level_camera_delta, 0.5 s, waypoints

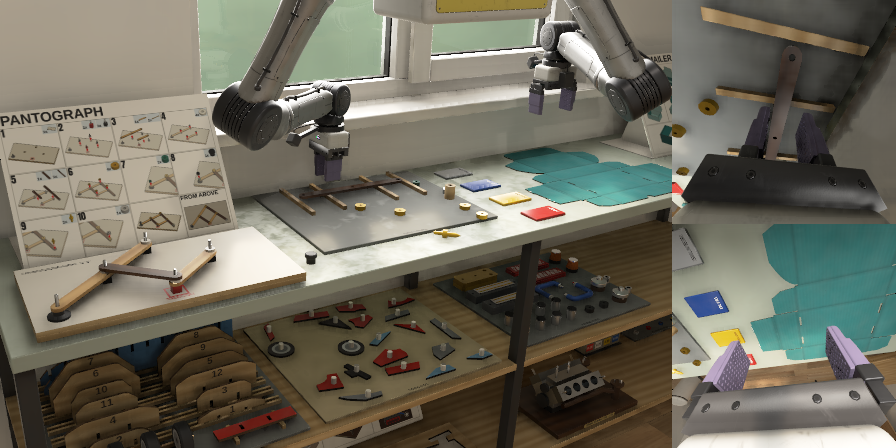R 549 411 1808, 0 100 0, 87 0 50, 94. L -8 531 1613, -1 100 0, -49 0 87, 35. Base. Camera 600, 1 38 93, 100 -2 0

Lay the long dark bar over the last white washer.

R500500500 L504536499501500498500
